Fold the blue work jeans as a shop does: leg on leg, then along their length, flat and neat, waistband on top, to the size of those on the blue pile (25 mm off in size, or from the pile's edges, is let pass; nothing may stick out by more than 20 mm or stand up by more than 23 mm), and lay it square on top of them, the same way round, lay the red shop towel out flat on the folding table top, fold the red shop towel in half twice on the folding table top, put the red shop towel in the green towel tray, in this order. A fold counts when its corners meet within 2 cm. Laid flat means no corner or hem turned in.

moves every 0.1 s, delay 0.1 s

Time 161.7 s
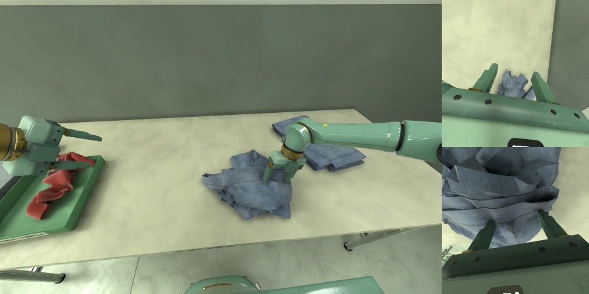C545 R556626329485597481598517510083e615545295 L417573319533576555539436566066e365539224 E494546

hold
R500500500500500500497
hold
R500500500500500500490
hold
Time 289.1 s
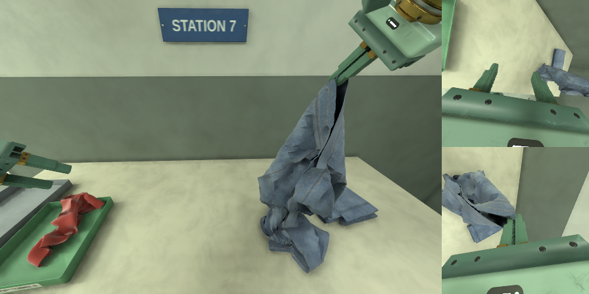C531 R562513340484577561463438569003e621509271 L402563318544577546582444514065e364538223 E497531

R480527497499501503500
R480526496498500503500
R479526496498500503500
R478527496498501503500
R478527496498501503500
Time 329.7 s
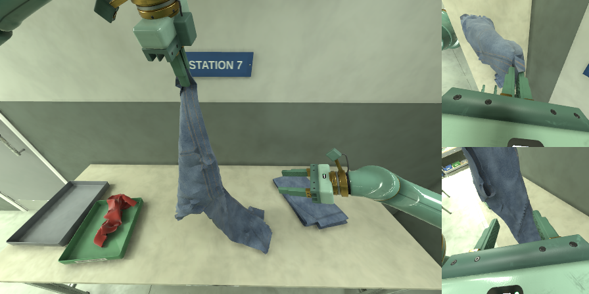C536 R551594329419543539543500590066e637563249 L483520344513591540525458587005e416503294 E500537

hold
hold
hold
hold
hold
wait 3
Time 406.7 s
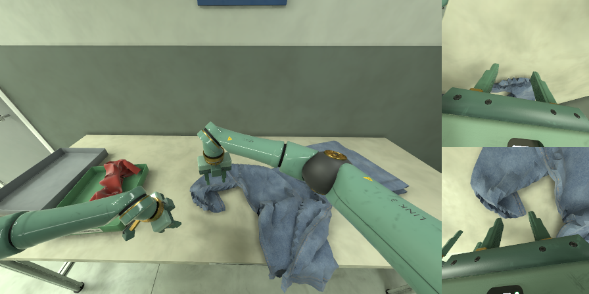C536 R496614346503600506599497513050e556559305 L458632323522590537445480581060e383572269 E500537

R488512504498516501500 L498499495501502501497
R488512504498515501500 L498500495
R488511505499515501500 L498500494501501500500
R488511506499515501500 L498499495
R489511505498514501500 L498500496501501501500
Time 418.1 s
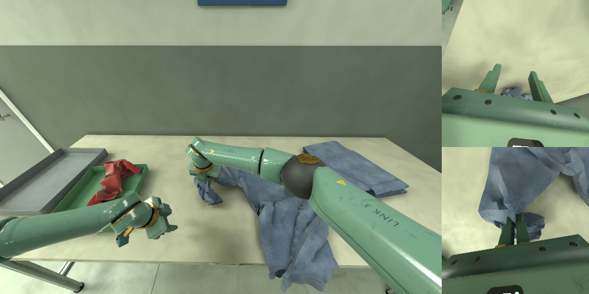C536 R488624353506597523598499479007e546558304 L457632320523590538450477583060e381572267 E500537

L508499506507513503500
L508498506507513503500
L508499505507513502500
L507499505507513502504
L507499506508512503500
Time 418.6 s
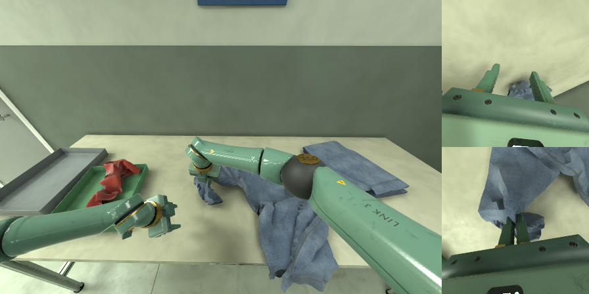C536 R488624353506597523598499479007e546558304 L462632323528586543471465589060e382572268 E500537

L508499507508512503500
L509499506507513502500
L509498506507513502500
L508498506507513502500
L508498506507513503500
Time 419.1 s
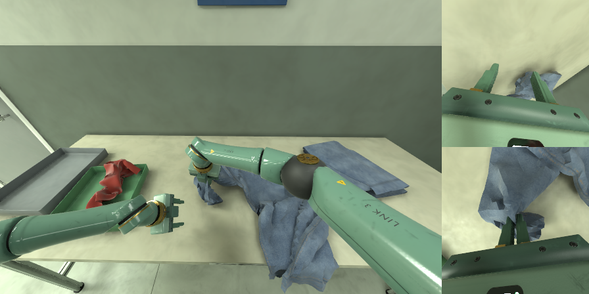C536 R488624353506597523598499479007e546558304 L466631326534581547494452587064e384572269 E500537

L509497506507513503504
L509497507507513502500e502496506
L508498507507512502500
L507499506507511502500
L504499503505508502500
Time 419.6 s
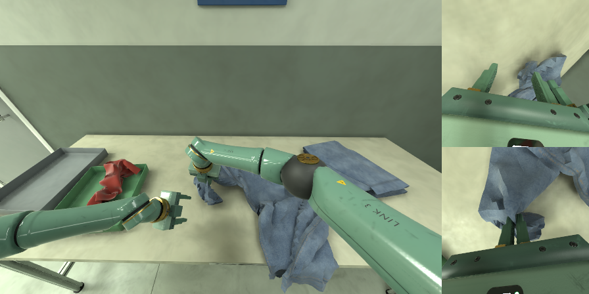C536 R488624353506597523598499479007e546558304 L471630330542577548517441579068e385571272 E500537

hold
L500499499500500500503
hold
L501500500500500500496
hold
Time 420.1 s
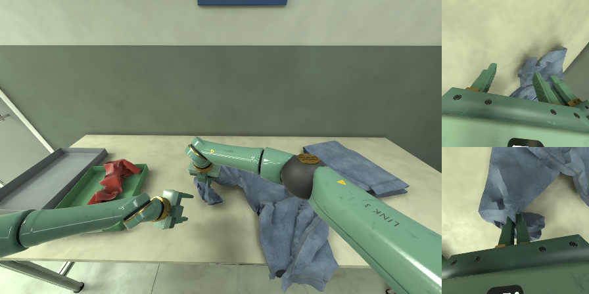C536 R488624353506597523598499479007e546558304 L472630330543576548521439577071e385571272 E500537

L500499499
hold
hold
hold
R503486501503500501500
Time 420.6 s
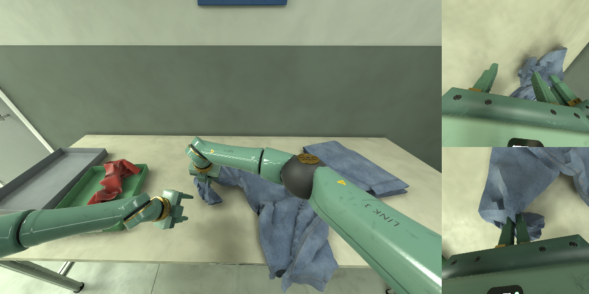C536 R488624353506597523598499479007e546558304 L472630330543576548521439577066e385571272 E500537

R505473502506500503500
R506467503508499503500
R505468503507499503500
R504468503507500503500
R504468502507500502500
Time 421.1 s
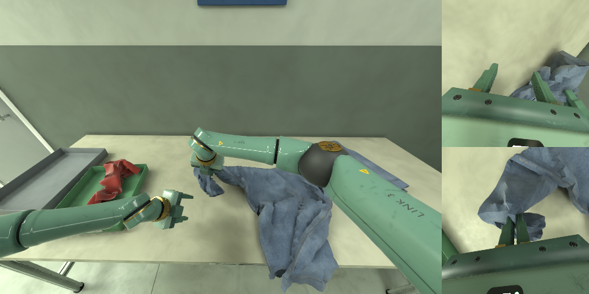C536 R491609355500594535598507480007e557550307 L472630330543576548521439577066e385571272 E500537

R505469502507500502500
R505469502507499503500
R505469501507499503500
R505468500507499503500
R505469500507499502500e513480499
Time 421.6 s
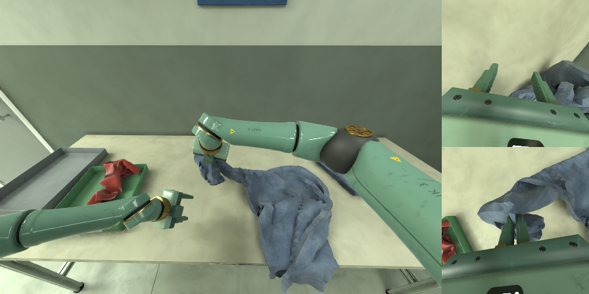C536 R493592356495588547597515483007e565542308 L472630330543576548521439577066e385571272 E500537

R505469501507500502500
R505468502507500503500
R504469502506500503500
R503479501504499502500
hold
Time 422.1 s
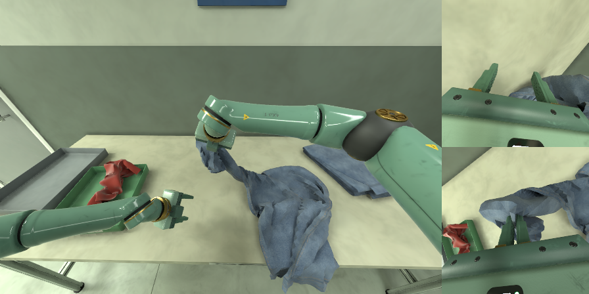C536 R495578357490582556597521485007e571534307 L472630330543576548521439577066e385571272 E500537

hold
R500499500
hold
hold
hold
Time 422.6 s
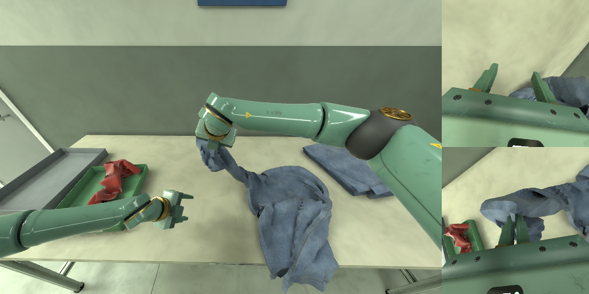C536 R495578357490582556597521485007e571534307 L472630330543576548521439577066e385571272 E500537

hold
hold
hold
hold
hold
hold
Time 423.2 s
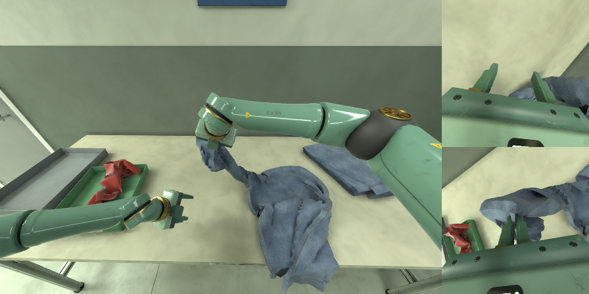C536 R495578357490582556597521485007e571534307 L472630330543576548521439577066e385571272 E500537

hold
hold
hold
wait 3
L501496500503500497500
L503492500506501494500e495517481
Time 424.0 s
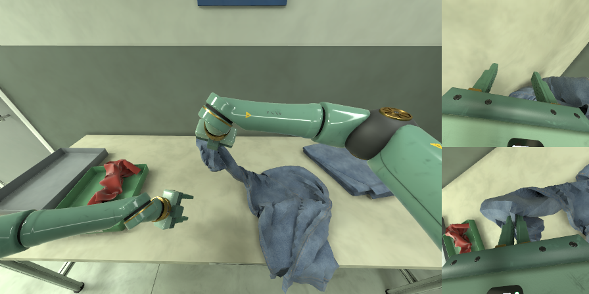C536 R495578357490582556597521485007e571534307 L472630330544575550520438576066e384572271 E500537

L503491500508502493500e498535467
L501493501508501493500e501540462
L500493501509501493500e503532466
L501492501509501493500e502522473
L502491502509501493500
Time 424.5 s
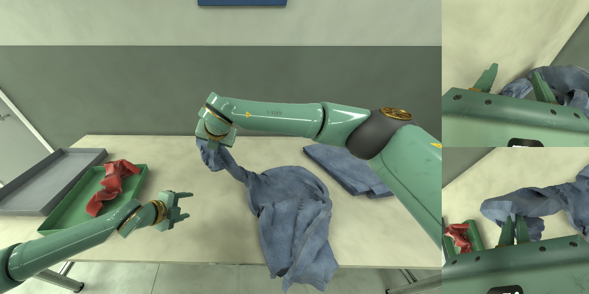C536 R495578357490582556597521486007e571534307 L473625330554561558514425565066e385587255 E500537

L502490502508501494500e501511483
L502490501508501494500
L503491500508501493500
L503491501508501493500e504511485
L503490501508501493500
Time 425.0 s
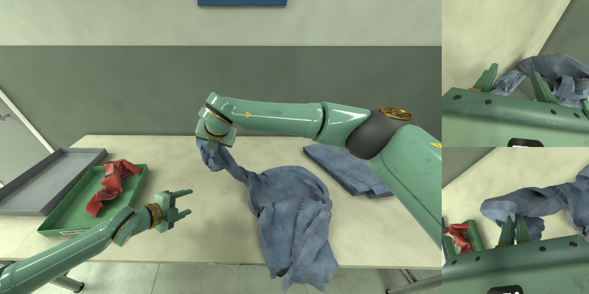C536 R495578357490582556597521486007e571534307 L474620331562545564506416553066e386592247 E500537

L503490500508501493500e506512484
L503490500508501493500e507512485
L503491500508501493500e507511487
L502491501508501493500e506508490
L501491501508501493500
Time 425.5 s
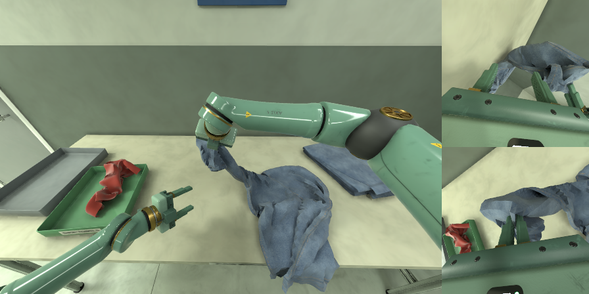C536 R495578357490582556597521486007e571534307 L475615331568527568496409540066e388597240 E500537

L502490501508502493500e503504494
L502490500508502493500
L501490500508501494500
L501490500508501494500
L501490500508501493500
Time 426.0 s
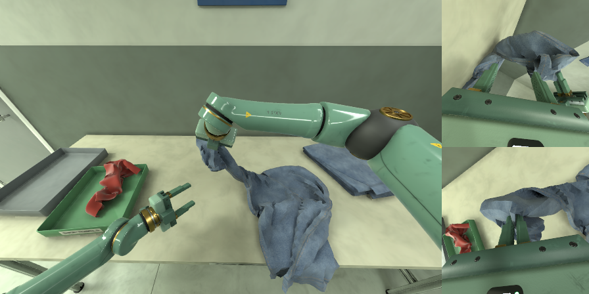C536 R495578357490582556597521485007e571534307 L476610331572509569486405527066e389598239 E500537

L501490500508501493500
L502490500508501493500
L502490499508502493500
L502491499508502493500
L501491499508501494500
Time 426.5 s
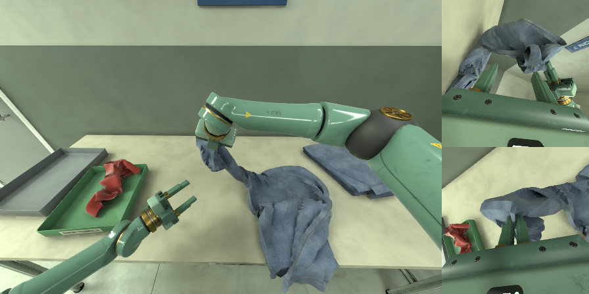C536 R495578357490582556597521485007e571534307 L476605331573489567474404513066e389597242 E500537

L501491500508501494500
L502492499508502493500
L502492499507501493500
L501495499505501496500
hold
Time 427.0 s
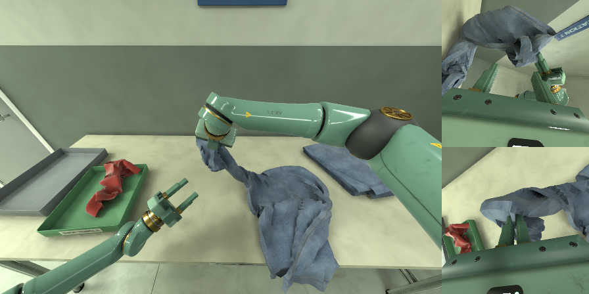C536 R495578357490582556597521485007e571534307 L476601331573473563464407501066e391598244 E500537

hold
hold
L497497503504501504500
L494495506509502508500
L493496507511503510500
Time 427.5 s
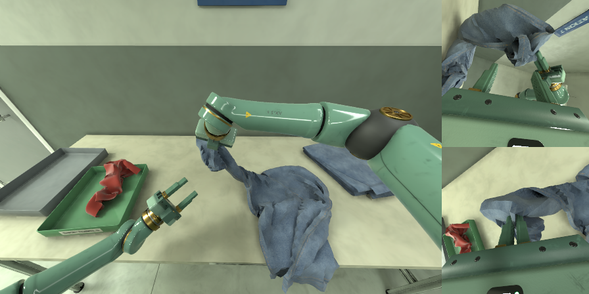C536 R495578357490582556597521485007e571534307 L475600332575473560469405496066e389596247 E500537

L493497507511504510500e489481520
Re499496500 L493496507511504510500
L493496508512504510503
L494496507512504510500e494481517
L494497506511503510496
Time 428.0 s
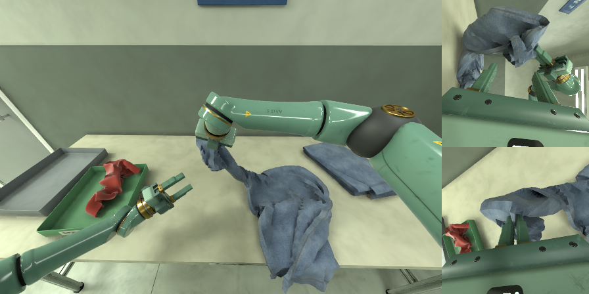C536 R495578357490582556597521486007e571533307 L472599335584476549486404477069e385587256 E500537

L495497507511503510500e495481516
L497498507511504510500
L496497508511504511500e497482517
L497498508511503511500e498482516
L498498507511503510500
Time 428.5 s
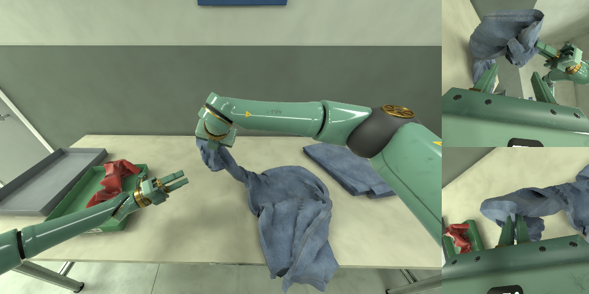C536 R495578357490582556597521485007e571533307 L470598339590484540503409458065e383578264 E500537

L500498507511504510503e501485515
L500498507511504510500e502484516
L500497508512504509500e503484515
L500498506513504507495
L501498506513505506500e507491515
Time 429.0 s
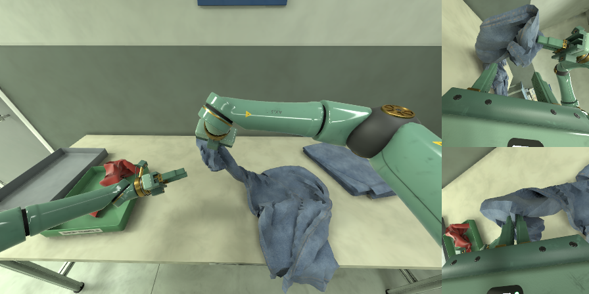C536 R495578357490582556597521485007e571533307 L470598343595492531513422439064e385571272 E500537

L502497506513505505500e508490516
L502496506513505504500
L502497505514505504500e509494513
L502497505514505505500
L502497506514505505500e510493514
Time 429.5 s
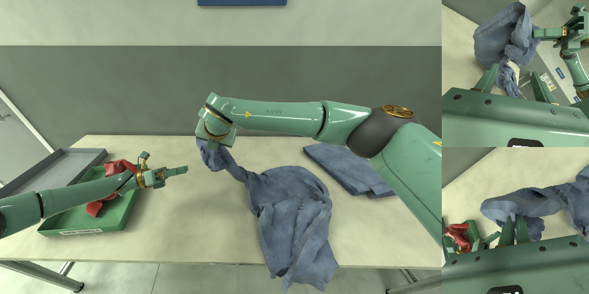C536 R495578357490582556597521485007e571533307 L470597346598494520512441420063e389567279 E500537

L502498505513505504500
L503498505514505504500e511494513
L503498505514505505500
L504498506514506505500
L504498506513506505503e514494513
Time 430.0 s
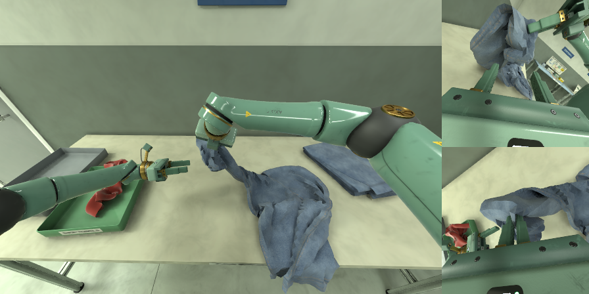C536 R495578357490582556597521485007e571533307 L472597349600499509508464407063e395564286 E500537

L504498506513505504500
L504499506514505504496e513493512
L505500505514505505500
L506498507514505505500
L506498507514505504500
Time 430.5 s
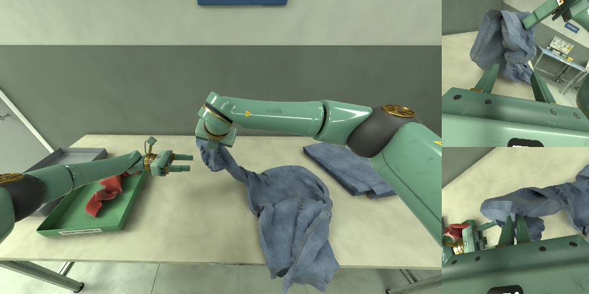C536 R495577356490582556597521485007e571533307 L474597353600507500500489401063e402561292 E500537

L506500505513505504500e517495510
L504500503508503503500
hold
hold
hold
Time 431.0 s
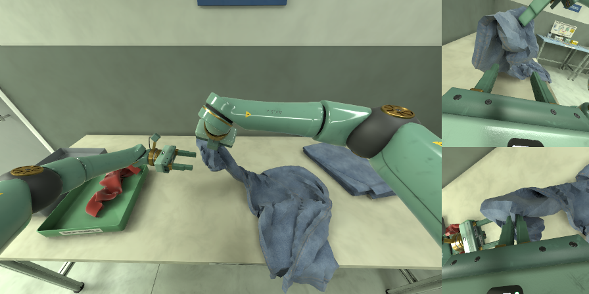C536 R495578357490582556597521485007e571533307 L475598355599511496496501400063e407560295 E500537

hold
hold
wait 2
L508500499
R500499499 L517500498
L521501497e508495506
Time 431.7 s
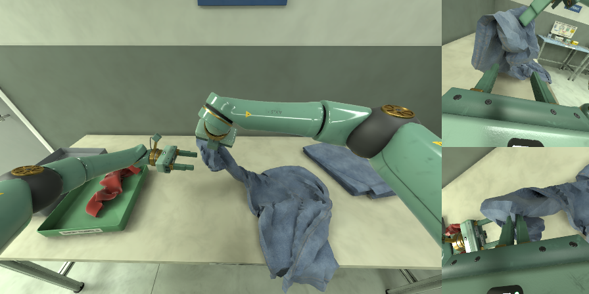C536 R496578357490582556597521485007e571533307 L478598355599511496496501400063e408560296 E500537

L521502498
L521502498
L520503498
L520503498
L519502499
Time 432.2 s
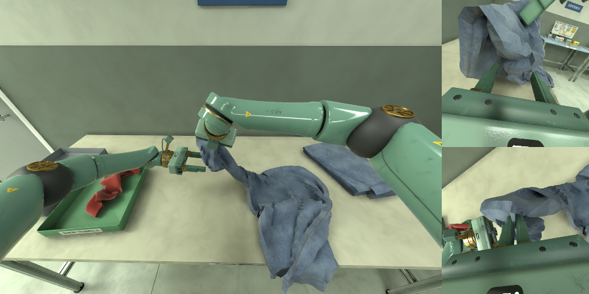C536 R495578357490582556597521485007e571533307 L489599354599511496496501400063e413560298 E500537

L512501499
L504500499
hold
L500499500500500500484
hold
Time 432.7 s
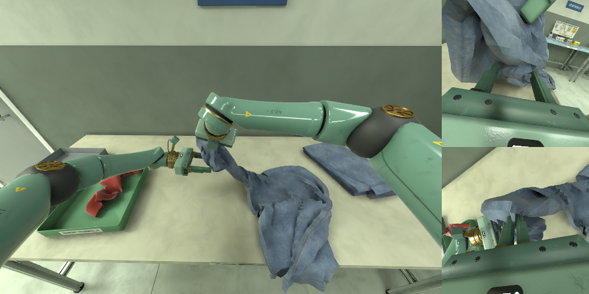C536 R495578357490582556597521486007e571533307 L493600354599511496496501400059e414560299 E500537

hold
hold
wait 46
L500499499500500500490
L500499499500500500490
L500499499500500500495
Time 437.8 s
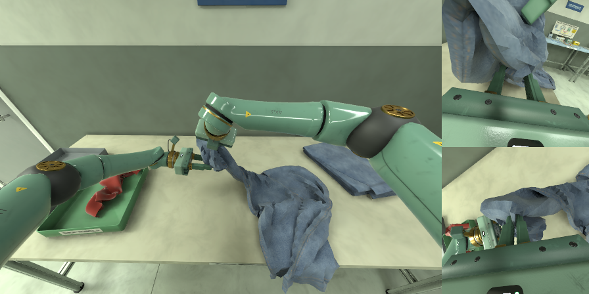C536 R495578357490582556597521485007e571533307 L493600354599511496496501400037e414560299 E500537

hold
hold
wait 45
L500500499500500500490
L500500499500500500490
L500500499500500500497
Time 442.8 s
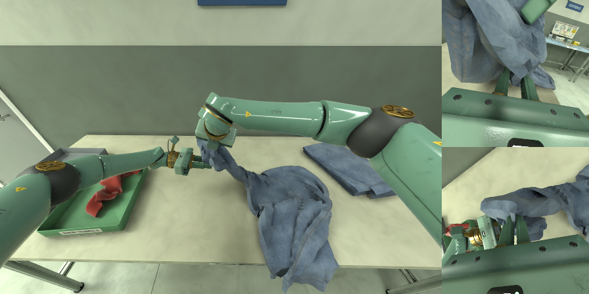C536 R495578357490582556597521485007e571533307 L493600354599511496496500400021e414560299 E500537

hold
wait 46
L500499500500500500491
hold
hold
L500499499501500500497
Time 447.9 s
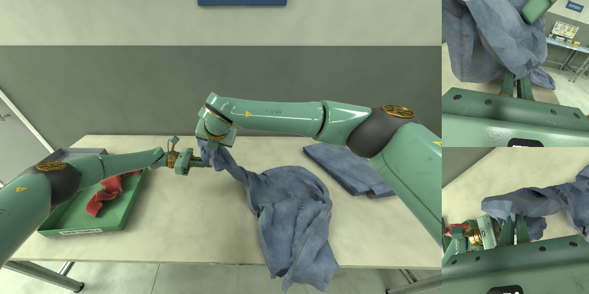C536 R495578357490582556597521486007e571533307 L492600354599511496496500400008e414560299 E500537

hold
L500499499500500500505
hold
L500500499500500500495
hold
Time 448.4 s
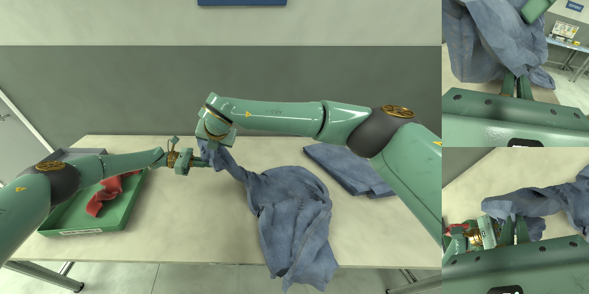C536 R495578357490582556597521486007e571533307 L493600354599511496496501400007e414560299 E500537

hold
hold
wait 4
R500499499500500500516
hold
hold
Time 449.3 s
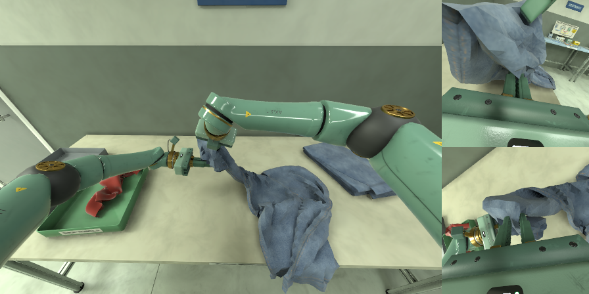C536 R495578357490582556597521485023e571533307 L492600354599511496496501400003e414560299 E500537

hold
R500500500500500500522
hold
hold
hold
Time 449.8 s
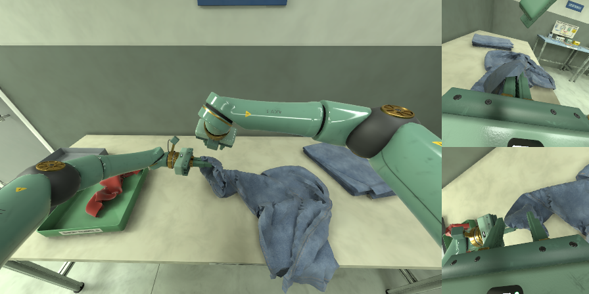C536 R495578357490582556597521485045e571533307 L492600354599511496496501400003e414560299 E500537

R500495498501500500505
R499489495
R501483494 L498499500500500502500
R505479494 L494499500500501504500
R509479494 L491498500501501506500
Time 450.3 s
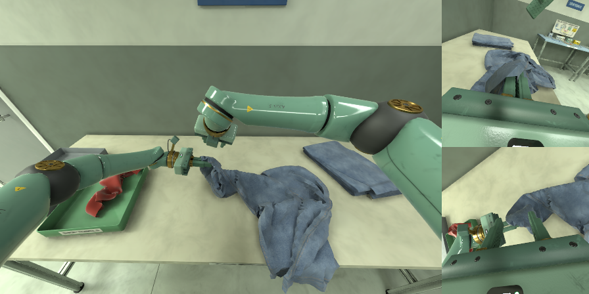C536 R496572355490582557597522486050e572529306 L491600354599513495495501400003e414559299 E500537

R510479494 L490498500501501507500
R510480494 L490497499501501508500
R510481494 L490497499501502508500
R511483494 L490497499500502508500
R513484494 L490496499500501507500
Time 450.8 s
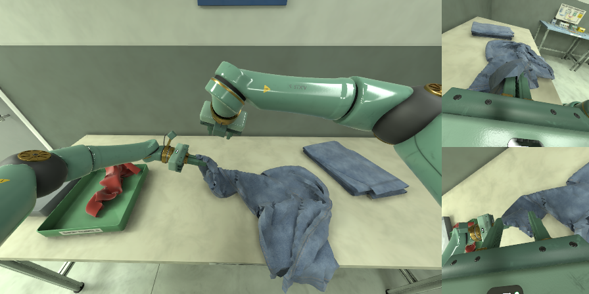C536 R502561352490582557597522486050e577523304 L486599354596527493493501400003e411552299 E500537

R513488493 L491495499501501507500
R512492493 L491494498501501508500
R512495493500499499500 L491493499501502508500
R513497493500497499500 L491492500501502507500
R513499493500496499500 L492492501501501507500
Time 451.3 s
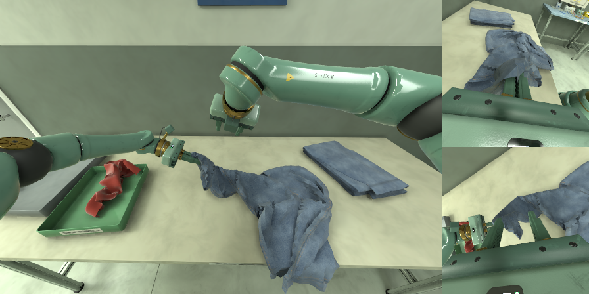C536 R509558349490582557597521488050e585521302 L481596354591540492490501400003e409543299 E500537

R513500493500495498500 L491492500501501507500
R514500492500494498500 L491492500501501507500
R514499492500493498500 L491491500501501508500
R515500492500493499500 L492490500501502508500
R516501492500494499500 L492489500501502507500
